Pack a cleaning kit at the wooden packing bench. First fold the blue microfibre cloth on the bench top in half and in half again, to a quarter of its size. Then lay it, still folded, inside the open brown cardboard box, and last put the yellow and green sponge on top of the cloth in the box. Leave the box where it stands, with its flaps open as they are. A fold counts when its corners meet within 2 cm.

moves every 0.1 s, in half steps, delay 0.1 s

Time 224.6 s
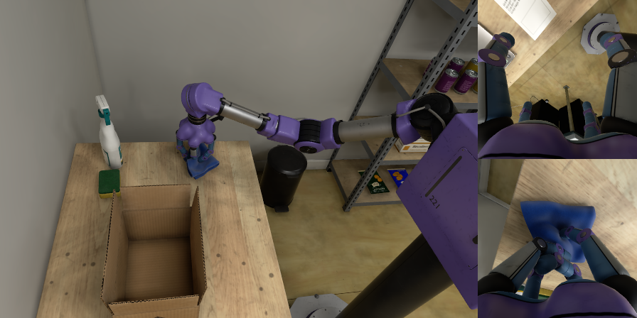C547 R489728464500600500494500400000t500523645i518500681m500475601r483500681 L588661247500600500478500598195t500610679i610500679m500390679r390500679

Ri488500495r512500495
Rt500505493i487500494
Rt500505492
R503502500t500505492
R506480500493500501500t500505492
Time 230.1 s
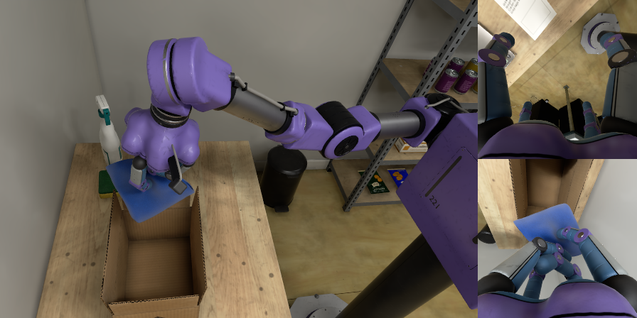C547 R474635357478597511415476547000t500523642i516496680m500475601r484504681 L588661247500600500478500598195t500610679i610500679m500390679r390500679

R505544473499518499500t500505494
R502514490
Rt500505495
Rt500505494
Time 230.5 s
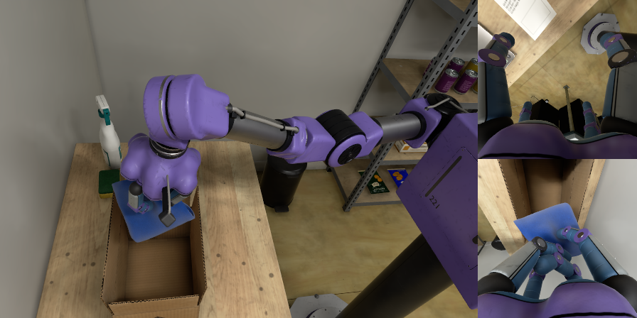C547 R475641354479597512419476554000t500523644i515496680m500476601r484504681 L588661247500600500478500598195t500610679i610500679m500390679r390500679

Rt500505491
Rt500505491
hold
hold
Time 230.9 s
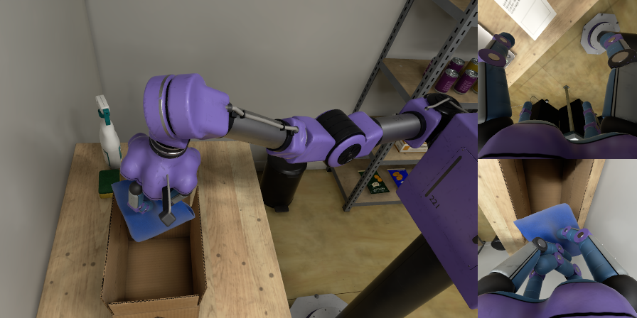C547 R475641354479597512419476554000t500523642i515496680m500475601r484504681 L587661247500600500478500598195t500610679i610500679m500390679r390500679

hold
Rt500505494
hold
Rt500505495
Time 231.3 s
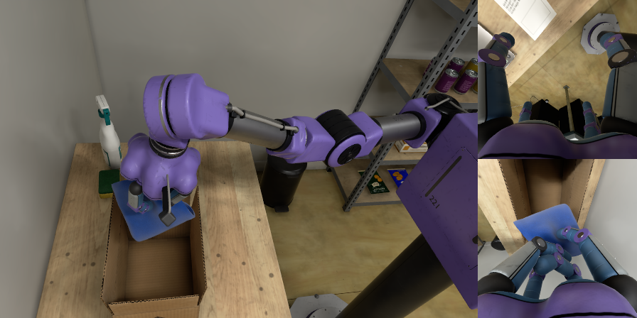C547 R475641354479597512419476554000t500523643i515496680m500475600r484504681 L587661247500600500478500598195t500610679i610500679m500390679r390500679

R500512500499502499500
R500550500499504496500t500505491
R497586500497504491500t500505491
R496598501496504490500
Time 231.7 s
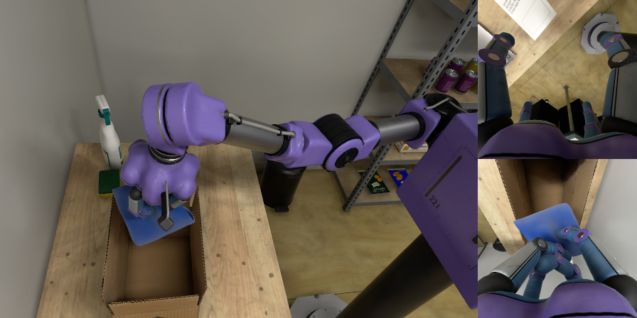C547 R475650353483598511419480556000t500523642i515496680m500476601r484504681 L587661247500600500478500598195t500610679i610500679m500390679r390500679

R498592504496502490500t500505493
R500592503495500491500
R499592501495500491500t500505494
R499592501495500491500t500505494
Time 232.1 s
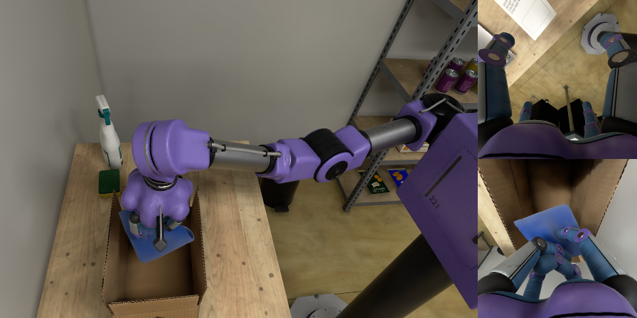C547 R474670354490599508419487557000t500523643i515496680m500475600r484504681 L587661247500600500478500598195t500610679i610500679m500390679r390500679

R499590501495500491500t500505495
R499590501495500494500
R499588501495500494500t500505491
R499586501496500496500t500505491
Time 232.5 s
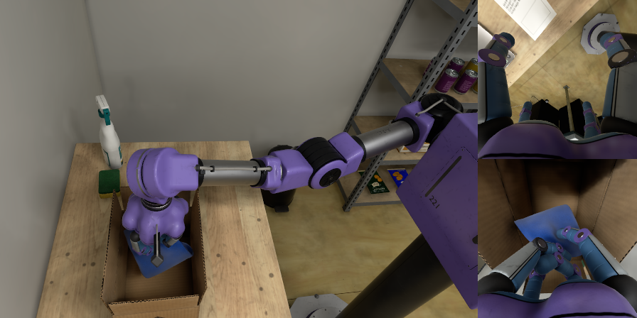C547 R475690354496600504418494557000t500523644i516496680m500476601r484504681 L587661247500600500478500598195t500610679i610500679m500390679r390500679

R497582503494500497500
R500580503494500497500r511496495
R501572507494500497500
R505562512496500496500t500505494
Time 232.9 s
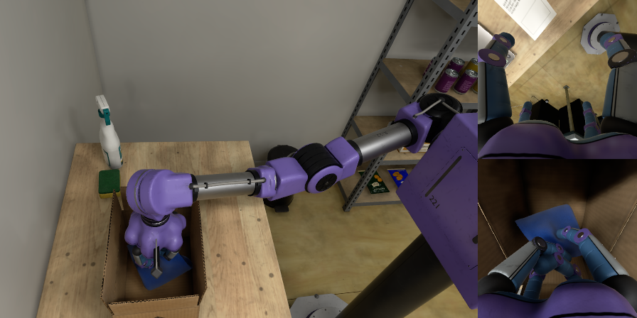C547 R475706355499600501418499557000t500523642i516496681m500475600r484504681 L587661247500600500478500598195t500610679i610500679m500390679r390500679

R508556517t500505495
R509548519497500494500t500505495
R512542519497500494500
R511536517497500494500t500505491
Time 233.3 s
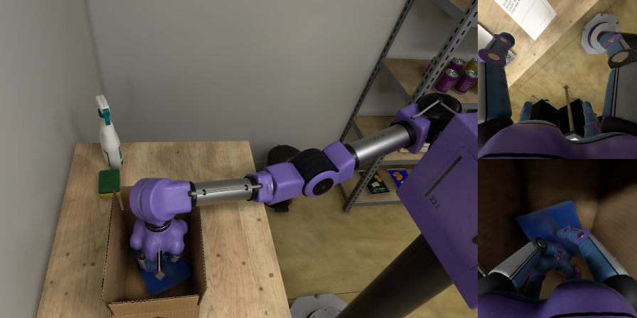C547 R477717359502600499418503557000t500523644i516496681m500476601r484504681 L587661247500600500478500598195t500610679i610500679m500390679r390500679

R508534512
R500528503
R495522491501500501500
R492516483501500504500
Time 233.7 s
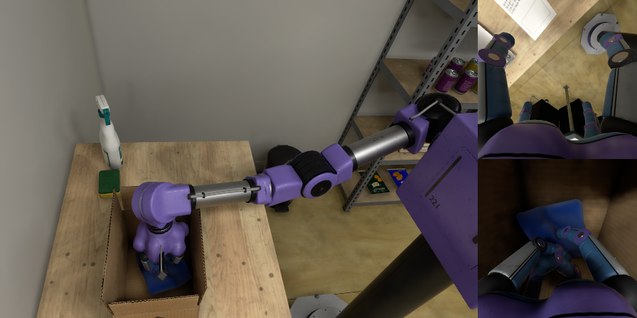C547 R477723359504600499418504557000t500523642i516496681m500475601r484504681 L587661247500600500478500598195t500610679i610500679m500390679r390500679

R492510483500500506500t500505494
R495508491t500505495
R497504497500500503500t500505495
hold
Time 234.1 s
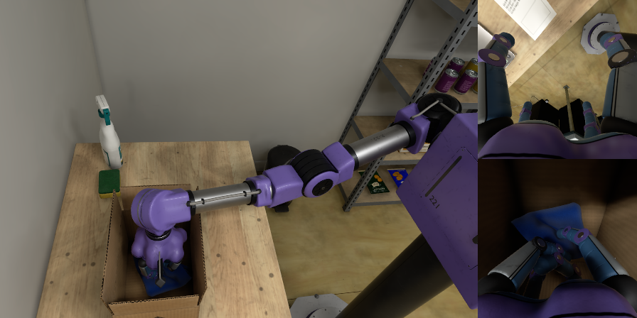C547 R476725357501600499418502557000t500523644i516496681m500476601r484504681 L587661247500600500478500598195t500610679i610500679m500390679r390500679

Rt500505491
hold
Ri507504501r493496501
Rt500505493
Ri507504501r493496501
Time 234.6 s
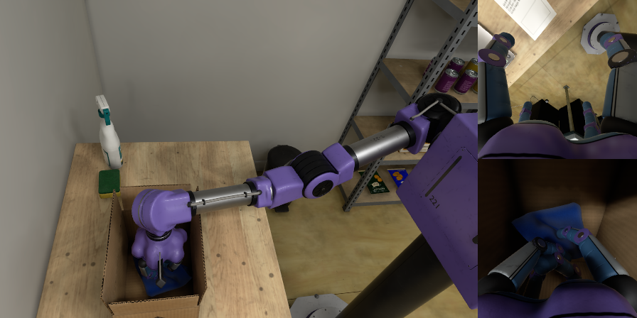C547 R476725357501600499418501557000t500523642i519497681m500475601r482503681 L588661247500600500478500598195t500610679i610500679m500390679r390500679

Rt500505494i507502500r493498500
Rt500505494i507501500r493499500
Rt500505495i507501500r493499500
Rt500505496i507500500r493499500
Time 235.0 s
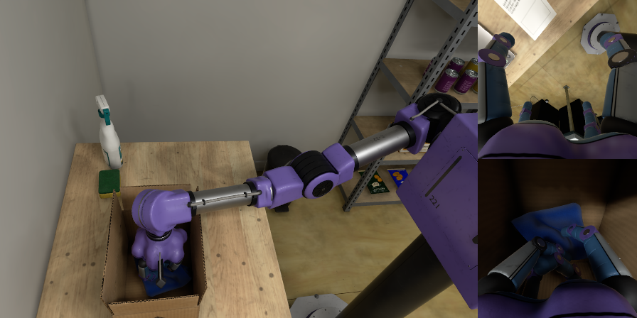C547 R476725357501600499418501557000t500523644i526500681m500475600r475501681 L587661247500600500478500598195t500610679i610500679m500390679r390500679

Ri507500500r493499500
Ri507500499r493500499
Ri507500499r493500499
Rt500505492i507500499r493500499
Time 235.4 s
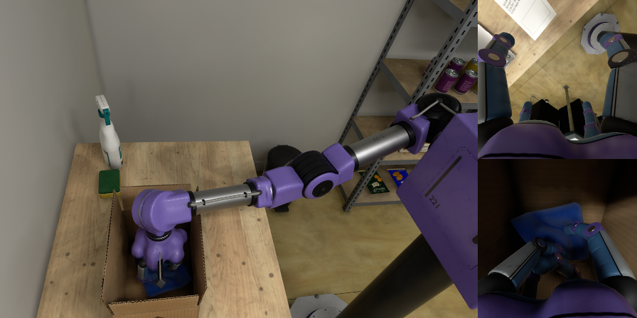C547 R476725357501600499418501557000t500523646i533500680m500476601r468500680 L587661247500600500478500598195t500610679i610500679m500390679r390500679

Rt500505491i507500499r493500499
Ri506500499r493500499
Rt500505493
hold
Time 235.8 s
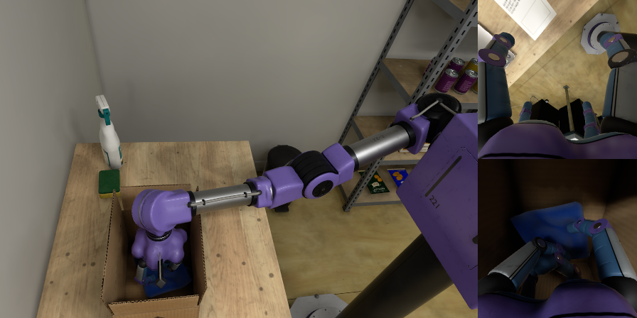C547 R476725357501600499418501557000t500523644i541500679m500475601r460500679 L587661247500600500478500598195t500610679i610500679m500390679r390500679

R499482499500498500500t500505494
R499456499500494500500t500505495
R500434497500492500500
R501428499501492499500
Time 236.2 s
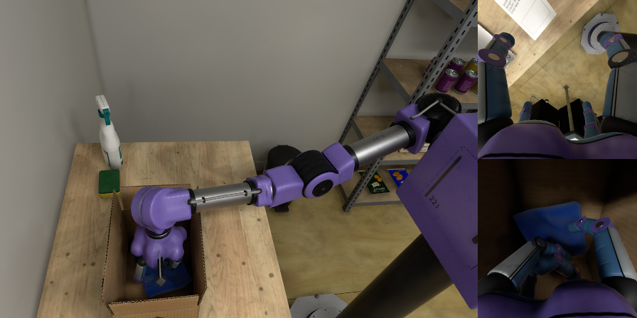C547 R476719357501600499416501555000t500523646i542500679m500475601r458500679 L587661247500600500478500598195t500610679i610500679m500390679r390500679

R500420500501492499500t500506492
R500412500501492499500t500506491
R503408500501492499500
R501406499500494500500t500505492
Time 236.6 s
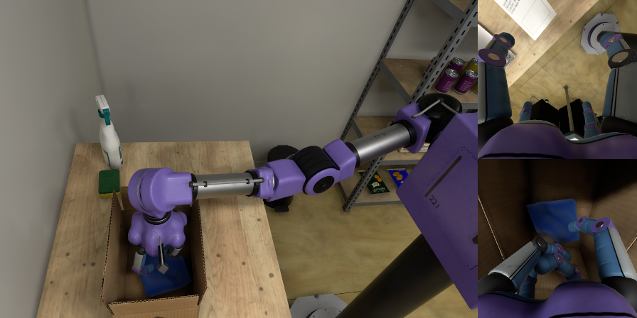C547 R476701357501600500413501550000t500523645i542500679m500476601r458500679 L587661247500600500478500598195t500610679i610500679m500390679r390500679

R500404500501494501500t500505493
R501404501501494501500t500505494
R500406500500496500500t500505495
R500406500499496501500
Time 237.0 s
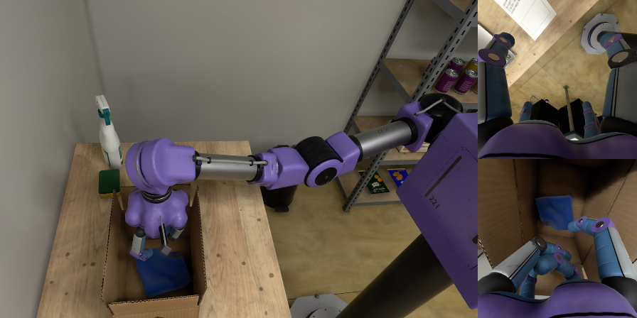C547 R476681357499600500411499546000t500523646i542500679m500475600r458500679 L587661247500600500478500598195t500610679i610500679m500390679r390500679

R501404501497496503500
R503406500498496504500t500506491
R501430501
hold
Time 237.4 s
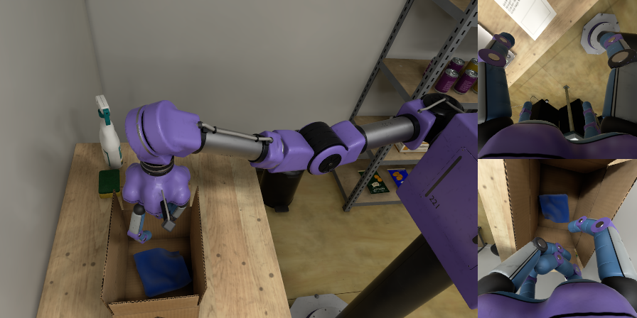C547 R476661357496600499410497543000t500523645i542500679m500476601r458500679 L587661247500600500478500598195t500610679i610500679m500390679r390500679

R500496500
Rt500505493
Rt500505494i503500500r498500500
Rt500505494
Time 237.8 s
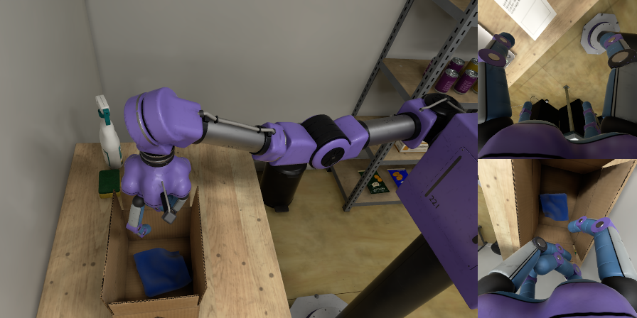C547 R476659357497600499410497543000t500523645i542500679m500475600r458500679 L588661247500600500478500598195t500610679i610500679m500390679r390500679

Rt500505494i502500500r498500500
hold
Rt500505492
Rt500505491
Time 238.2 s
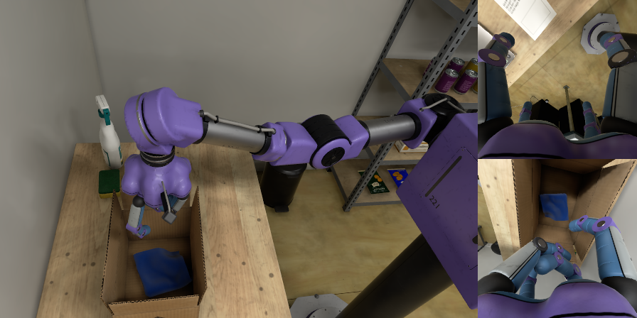C547 R476659357497600499410497543000t500523644i545500679m500475601r456500679 L587661247500600500478500598195t500610679i610500679m500390679r390500679

hold
Rt500505493
hold
Rt500505494
Rt500505495
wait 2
R501508501t500506492
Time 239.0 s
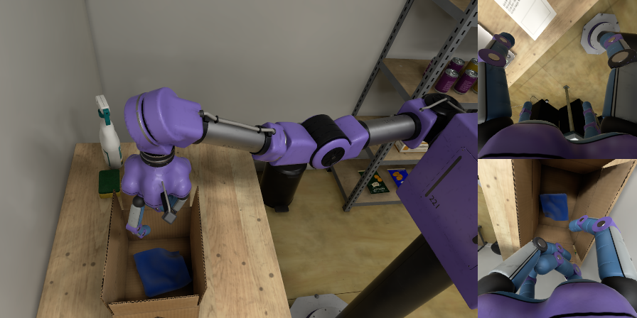C547 R476659357497600499410497543000t500523646i545500679m500476601r456500679 L587661247500600500478500598195t500610679i610500679m500390679r390500679

R503542503500502497500t500506491
R504580504503506494500
R504602504502506493500t500505493
R504604504500504494500
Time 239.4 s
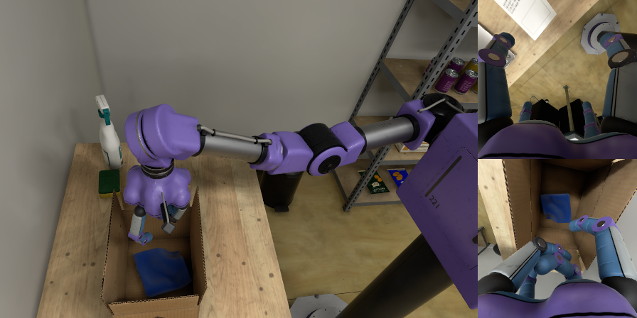C547 R477673358500600500411500546000t500523645i545500679m500475601r456500679 L587661247500600500478500598195t500610679i610500679m500390679r390500679

R504602507499502496500t500505494
R504602507497502497500t500505494
R505600506496500496500
R505598506497500494500
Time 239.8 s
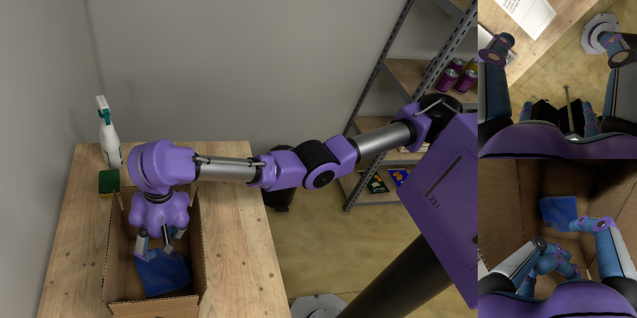C547 R478695359504600498412504547000t500523646i545500679m500476601r456500679 L587661247500600500478500598195t500610679i610500679m500390679r390500679

R503592506499500496500t500505492
R504588504497500497500t500505491
R503576503497500497500
R501566501497500497500t500505493
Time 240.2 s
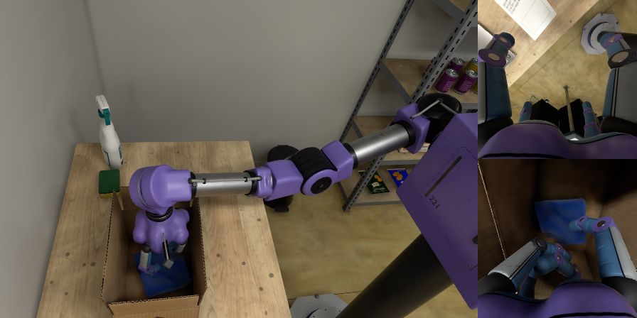C547 R479715360508600497412508547000t500523644i545500679m500475601r456500679 L587661247500600500478500598195t500610679i610500679m500390679r390500679

R500554500
R500546500499500499500t500505494
R500538500497500497500t500505495
R499530499
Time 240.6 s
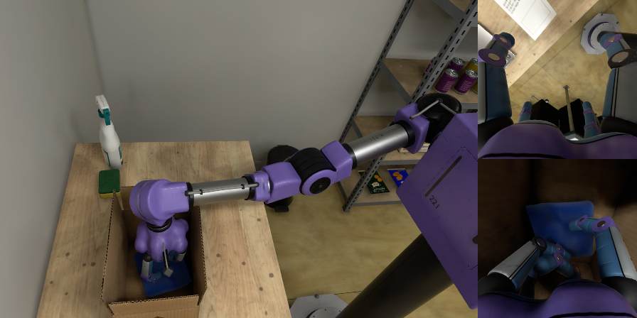C547 R479724360509599495412510547000t500523646i545500679m500475600r456500679 L587661247500600500478500598195t500610679i610500679m500390679r390500679

R500518500500500500500
Rt500506492
Rt500506491
hold
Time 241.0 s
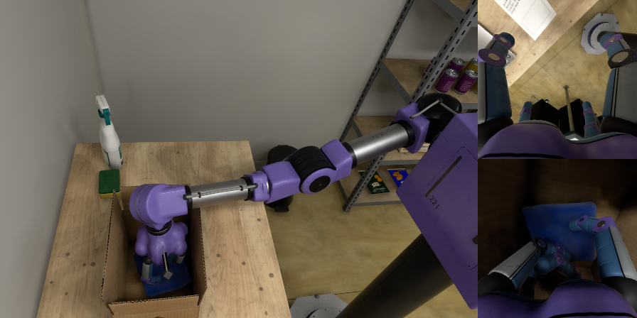C547 R479726360509599495412511547000t500523645i545500679m500475601r456500679 L587661247500600500478500598195t500610679i610500679m500390679r390500679

R500502500t500505493
R500506500
R500510500t500505494
Rt500505494
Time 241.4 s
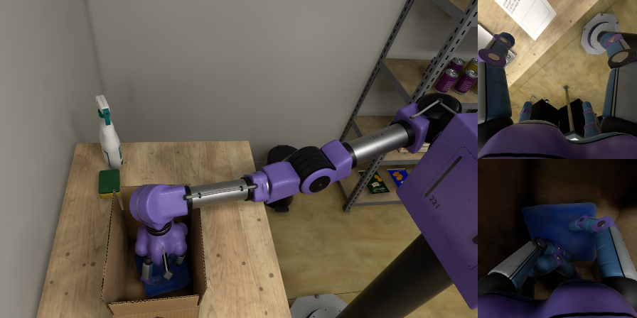C547 R479727360509599495412510547000t500523646i544500679m500475600r456500679 L588661247500600500478500598195t500610679i610500679m500390679r390500679

hold
hold
Rt500505492
Rt500505491i493501501r507500501
Rt500505492
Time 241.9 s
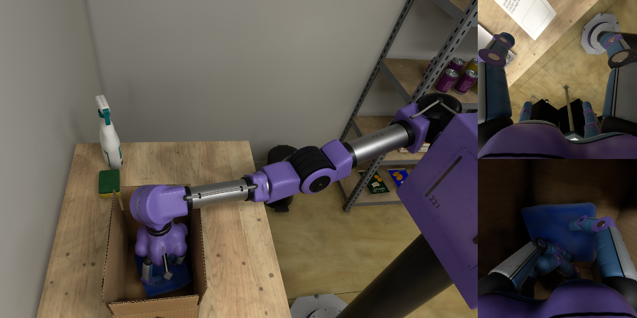C547 R479727360509599495412510547000t500523644i543500679m500475601r456500679 L588661247500600500478500598195t500610679i610500679m500390679r390500679

Ri493500501r507500501
Rt500505494i491500500r509500500
Rt500505494i490500499r509500499
Rt500505495
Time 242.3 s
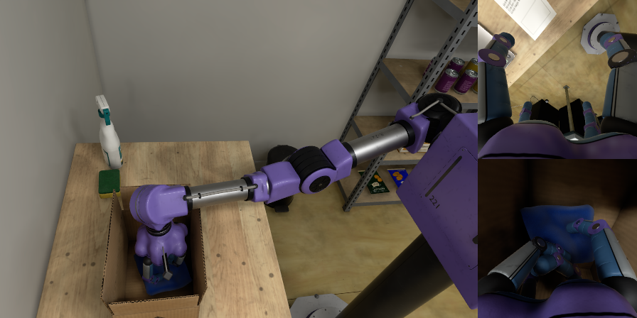C547 R479727360509599495412510547000t500523645i535500680m500475600r466500680 L588661247500600500478500598195t500610679i610500679m500390679r390500679

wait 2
Rt500505492
Rt500505491
hold
Rt500505493
hold
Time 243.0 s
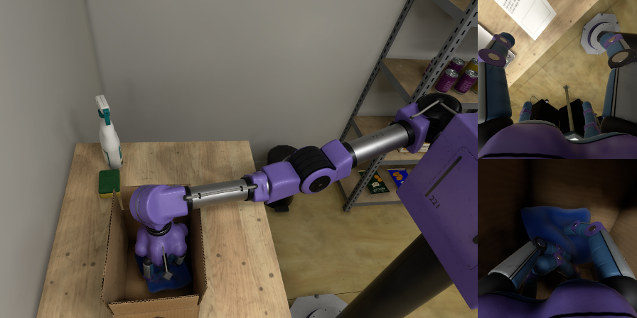C547 R479727360509599495412510547000t500523645i531500679m500475600r470500679 L588661247500600500478500598195t500610679i610500679m500390679r390500679

Rt500505494i493500500r507500500
Rt500505495
Ri493500500r507500500
Ri493500500r507500500
Rt500505492i493500500r507500500
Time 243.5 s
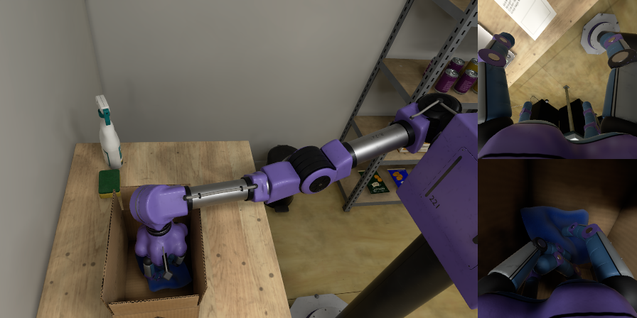C547 R479727360509599495412510547000t500523646i526500680m500476601r476500680 L588661247500600500478500598195t500610679i610500679m500390679r390500679

Rt500505491i493500500r507500500
Ri493500500r507500500
Rt500505493i491500498r509500498
Ri490500497r511500497
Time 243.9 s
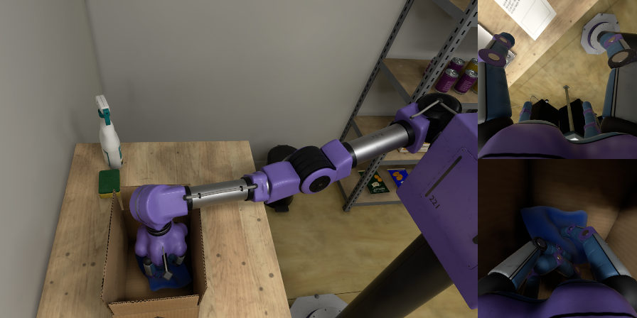C547 R479727360509599495412510547000t500523644i523500682m500475600r480500682 L588661247500600500478500598195t500610679i610500679m500390679r390500679

Rt500505494i488500496r512500495
Rt500505495i488500496r513500495
Ri487500495r512500494
Ri486501494
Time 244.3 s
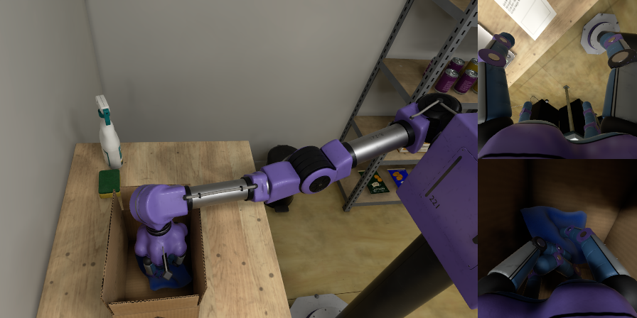C547 R479726360509599495412510547000t500523646i521499683m500476601r483500681 L588661247500600500478500598195t500610679i610500679m500390679r390500679

Rt500506492
R500500500t500506491
R496478498503502503500i486500494
R492456494504504507500t500505493
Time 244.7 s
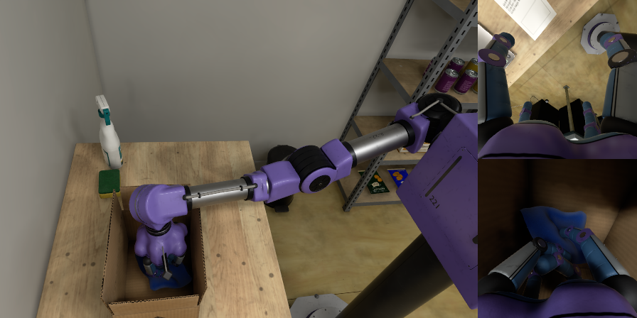C547 R478725359508600495412509547000t500523645i520500682m500475601r483500681 L587661247500600500478500598195t500610679i610500679m500390679r390500679

R489440488505506509500i486500494
R486430485505508509500t500505494i486500493
R486422485505508509500t500505494
R489416488505508509500
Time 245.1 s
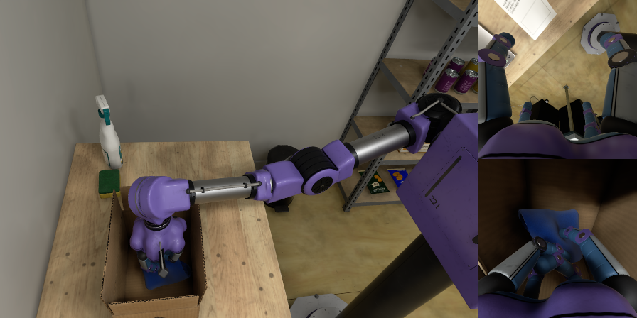C547 R476711357501600499415502552000t500523645i519499682m500476601r483500682 L588661247500600500478500598195t500610679i610500679m500390679r390500679

R492410488505506506500t500505491
R496408490505504506500t500505492
R497406494505504506500
R499408496505504506500t500505492
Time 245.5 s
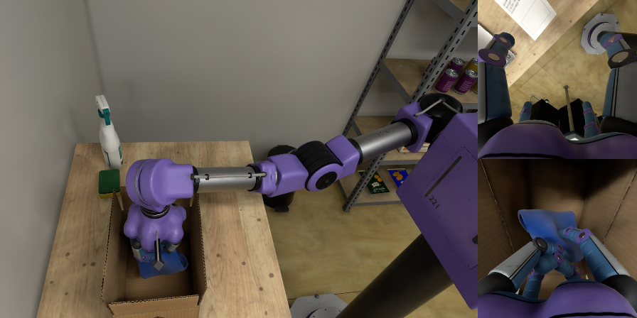C547 R474691355496600502417495555000t500523644i519499682m500476601r483500682 L588661247500600500478500598195t500610679i610500679m500390679r390500679

R499408496504502504500
R500412494504500504500t500505493
R502414496504500507500t500505494
R500430497504500507500
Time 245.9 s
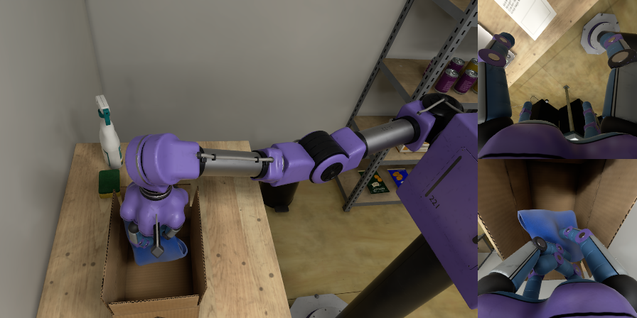C547 R474672354492599505417490556000t500523644i519499682m500475600r483500682 L587661247500600500478500598195t500610679i610500679m500390679r390500679

R501460499t500505495
Rt500505495
hold
Rt500505491
